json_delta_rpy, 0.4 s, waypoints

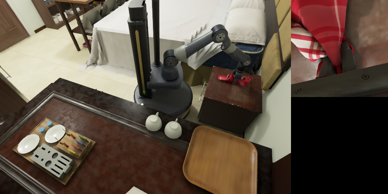R 629 27 16, 1 1 -100, -33 -95 -1, 11. Base. Camera 33 -1028 996, -13 64 -75, 99 11 -8

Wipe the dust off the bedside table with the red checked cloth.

{"arm": {"position": {"x": -37.5, "y": -100.2, "z": -2.1}, "rotation": {"roll": -0.4, "pitch": 0.3, "yaw": 0.1}, "grip": 0.05}, "base": {"forward": -0.1, "left": 0.0, "turn_left": 0.0}}
